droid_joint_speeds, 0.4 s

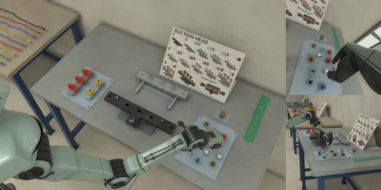R joints 14 26 87 5 -77 -8, 728 -125 103, -1 1 -100, 100 -10 -1, 17, tips 20 31 148, 20 82 149, 8 52 89, -13 49 80. Torso joints 730. Base. Camera 187 -472 1326, 30 50 -81, 83 -55 -4

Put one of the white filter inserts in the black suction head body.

[0.07, 0.03, -0.20, 0.05, 0.16, -0.08, 0.85, 0.000, 0.000, 0.000, 0.000, 0.000, 0.000, 0.000, 0.000, 0.000, 0.000, 0.000, 0.000, 0.000, 0.000, 0.000, 0.000]
